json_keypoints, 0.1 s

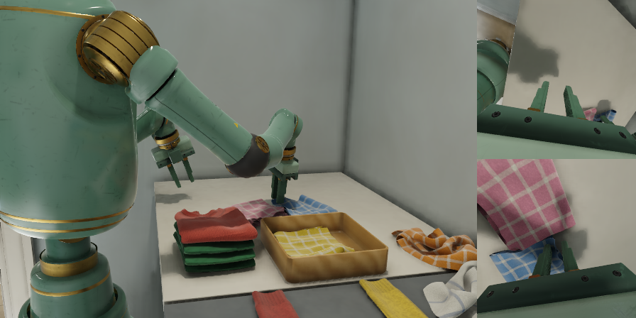R 542 -113 833, 3 15 -99, 22 96 15, 20. L 360 93 862, 35 -2 -94, 89 -30 34, 30. Base. Camera -233 -977 1222, 58 78 -24, 81 -59 1
{"right": {"points": [537.8, -130.6, 951.9, 537.5, -132.6, 830.2, 546.5, -93.6, 836.2]}, "left": {"points": [317.7, 94.5, 974.3, 382.4, 85.1, 870.6, 337.5, 100.1, 853.4]}, "base": [0.0, 0.0, 0.000]}

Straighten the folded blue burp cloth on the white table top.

{"right": {"points": [538.0, -130.7, 961.3, 538.2, -130.7, 840.0, 546.5, -95.6, 845.5]}, "left": {"points": [317.7, 94.4, 974.3, 382.4, 85.0, 870.6, 337.5, 100.0, 853.4]}, "base": [0.1, 0.1, 0.000]}
